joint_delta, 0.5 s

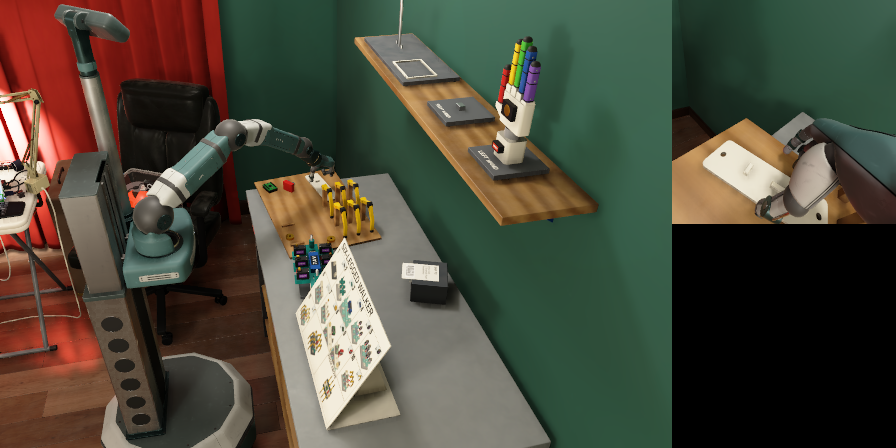R joints -38 59 65 16 28, 637 494 64, -9 29 -95, 96 28 0, 48, tips 15 4 124, 15 90 125, 7 43 74. Torso joints 602. Base. Camera 323 -1482 1258, 15 80 -58, 98 -18 0

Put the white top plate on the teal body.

R502507499491498501t500500500i499500500m500500500 B500500500
